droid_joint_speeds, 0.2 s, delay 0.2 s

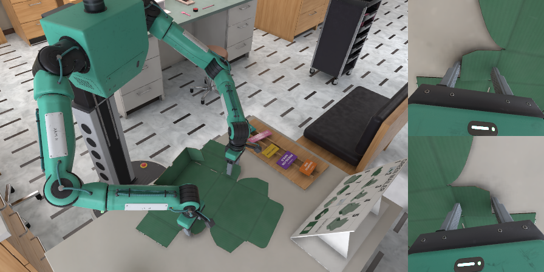R joints 45 42 -66 82 64 -74 38, 603 -283 13, 1 11 -99, -6 -99 -11, 64. L joints 54 17 -77 71 60 -76 49, 621 46 13, -1 -10 -99, -5 -99 10, 64. Torso joints 771. Base. Camera 894 -756 1014, -33 64 -69, 88 47 1

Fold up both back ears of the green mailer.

[0.03, 0.02, 0.02, 0.07, 0.02, -0.07, 0.03, 0.47, 0.04, 0.01, 0.02, 0.08, 0.01, -0.08, 0.04, 0.47, 0.000, 0.000, 0.000, 0.00]
